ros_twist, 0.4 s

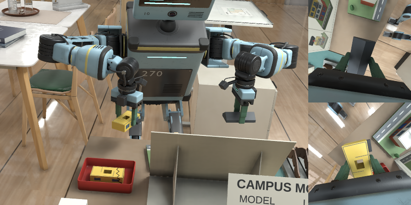R 463 -188 868, -1 0 -100, 58 82 0, 55. L 541 222 921, 0 0 -100, -100 1 0, 55. Base. Camera 1783 -279 1568, -90 13 -43, 12 99 5

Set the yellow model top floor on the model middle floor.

right_twist: {linear: {x: 0.026, y: 0.054, z: 0.047}, angular: {x: 0.00, y: 0.00, z: 0.72}}
right_gripper: {position: 0.044}
left_twist: {linear: {x: 0.000, y: 0.000, z: 0.000}, angular: {x: 0.00, y: 0.00, z: 0.00}}
left_gripper: {position: 0.044}
cmd_vel: {linear: {x: 0.000, y: 0.000}, angular: {z: 0.000}}
